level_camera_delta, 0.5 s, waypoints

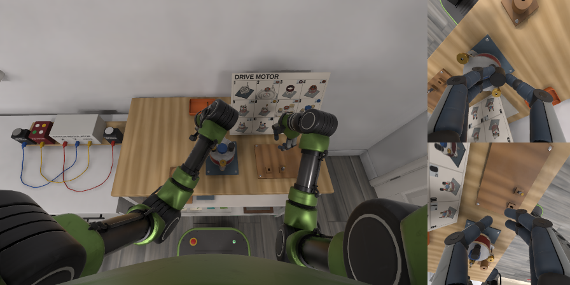R 261 713 382, -1 100 0, 47 0 -88, 20, tips 0 -19 145, 12 18 146, -12 18 147. L -26 722 391, 1 100 -4, -74 4 67, 16, tips 0 18 144, 12 -15 145, -12 -16 146. Base. Head 0 62. Camera 1755, 0 88 47, 100 0 0

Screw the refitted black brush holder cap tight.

R551501498500531499499t500500500i500500500m500501500 L524513499500490500485t500473488i500525488m500525487 B500500500
